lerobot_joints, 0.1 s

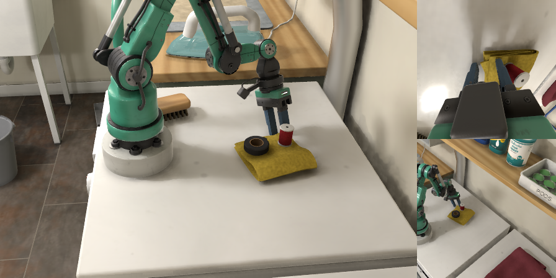R joints -19 33 156 -23 86 -9, 306 34 874, 19 -34 -92, 44 -81 39, 32. Camera 59 -775 1428, 9 82 -57, 99 -11 1
{"j1.pos": -19.3, "j2.pos": 32.9, "j3.pos": 156.3, "j4.pos": -22.7, "j5.pos": 86.4, "j6.pos": -8.5, "grip.pos": 42}

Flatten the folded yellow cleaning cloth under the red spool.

{"j1.pos": -19.2, "j2.pos": 32.9, "j3.pos": 156.3, "j4.pos": -22.7, "j5.pos": 86.3, "j6.pos": -8.6, "grip.pos": 33}
